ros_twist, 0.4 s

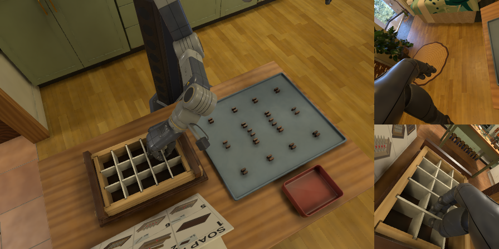R 346 -572 73, -4 -7 -100, -59 -80 8, 0, tips 16 39 124, 24 52 126, 7 54 125, -10 43 56, -22 41 51. L 493 113 266, 0 0 -100, -100 0 0, 96, tips 15 12 123, 21 -106 124, 4 -106 125, -13 -107 122, -28 -104 102. Base. Camera 603 -761 759, -32 40 -86, 83 55 -5

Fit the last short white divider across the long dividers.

right_twist: {linear: {x: 0.000, y: 0.000, z: 0.000}, angular: {x: 0.00, y: 0.00, z: 0.00}}
right_gripper: {position: 0.005}
right_thumb: {thumb_x: -0.011, thumb_y: -0.060, thumb_z: 0.020}
right_index: {index_x: 0.008, index_y: 0.039, index_z: 0.013}
right_middle: {middle_x: 0.002, middle_y: 0.033, middle_z: 0.013}
right_ring: {ring_x: 0.000, ring_y: 0.000, ring_z: 0.000}
right_little: {little_x: 0.000, little_y: 0.000, little_z: 0.000}
left_twist: {linear: {x: 0.000, y: 0.000, z: 0.000}, angular: {x: 0.00, y: 0.00, z: 0.00}}
left_gripper: {position: 0.096}
left_thumb: {thumb_x: 0.000, thumb_y: 0.000, thumb_z: 0.000}
left_index: {index_x: 0.000, index_y: 0.000, index_z: 0.000}
left_middle: {middle_x: 0.000, middle_y: 0.000, middle_z: 0.000}
left_ring: {ring_x: 0.000, ring_y: 0.000, ring_z: 0.000}
left_little: {little_x: 0.000, little_y: 0.000, little_z: 0.000}
cmd_vel: {linear: {x: 0.000, y: 0.000}, angular: {z: 0.000}}
